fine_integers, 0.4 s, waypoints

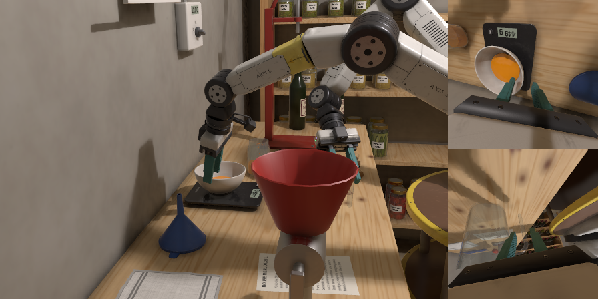R 439 -25 102, -26 74 -61, -94 -33 0, 34. L 799 1 107, 22 -26 -94, 16 96 -22, 42. Camera 498 1100 548, 22 -92 -31, -97 -22 -3
43878,-2479,10188,-19921,14106,9726,3436,79938,111,10698,2014,28727,-3573,4188

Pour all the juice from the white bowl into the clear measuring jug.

42995,62,7981,-19787,14239,9673,3448,80682,-711,7405,1994,28767,-3555,4188
